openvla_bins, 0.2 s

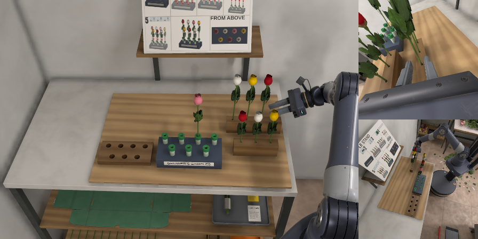R 367 -38 1517, -88 28 38, 7 -72 69, 28. Base. Camera 2014, -5 -69 -72

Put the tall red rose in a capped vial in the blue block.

125 128 128 128 128 128 65 128 128 128
